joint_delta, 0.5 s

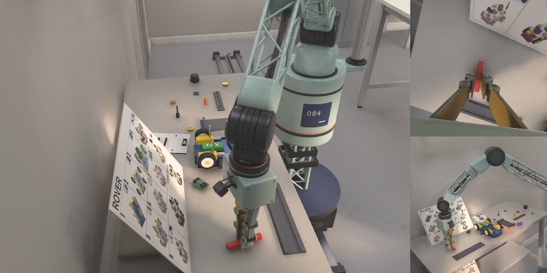R joints 29 51 81 0 48 46, 830 -445 33, 0 0 -100, -97 -26 0, 15. Torso joints 104. Base. Camera 1445 -585 798, -81 6 -58, 9 100 -3

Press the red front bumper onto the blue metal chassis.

R500488495500516500485 B500500500
